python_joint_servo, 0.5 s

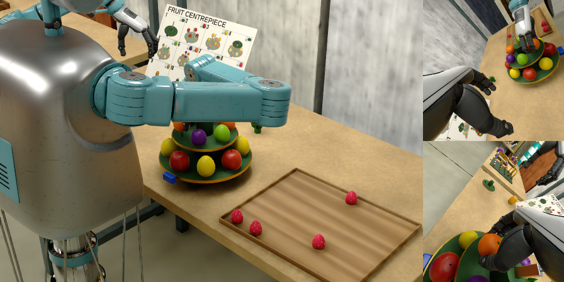R joints 82 36 -93 117 70 -49 12, 384 -19 1030, 0 1 -100, 31 95 1, 40, tips 14 19 124, 22 73 125, 4 74 125. L joints 62 57 -42 108 90 -78 -16, 459 237 1142, 0 0 -100, -53 85 -1, 70, tips 15 -4 125, 21 -89 125, 4 -90 126. Torso joints 405. Base. Camera -697 -1176 1897, 62 60 -51, 69 -73 -2
right.servo_j([1.427, 0.628, -1.617, 2.038, 1.217, -0.858, 0.218])
right.gripper.move(0.040)
right.move_thumb(0.014, 0.019, 0.124)
right.move_index(0.022, 0.073, 0.125)
right.move_middle(0.004, 0.074, 0.125)
left.servo_j([1.077, 0.999, -0.735, 1.886, 1.565, -1.361, -0.272])
left.gripper.move(0.070)
left.move_thumb(0.015, -0.004, 0.125)
left.move_index(0.021, -0.089, 0.125)
left.move_middle(0.004, -0.090, 0.126)
torso.move(0.405)
base.move(0.000, 0.000, 0.000)

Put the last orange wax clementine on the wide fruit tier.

right.servo_j([1.394, 0.624, -1.631, 2.016, 1.185, -0.834, 0.207])
right.gripper.move(0.026)
right.move_thumb(0.015, 0.038, 0.120)
right.move_index(0.020, 0.061, 0.122)
right.move_middle(0.004, 0.067, 0.123)
left.servo_j([1.078, 0.998, -0.735, 1.885, 1.565, -1.362, -0.272])
left.move_index(0.021, -0.088, 0.125)
left.move_middle(0.004, -0.089, 0.126)
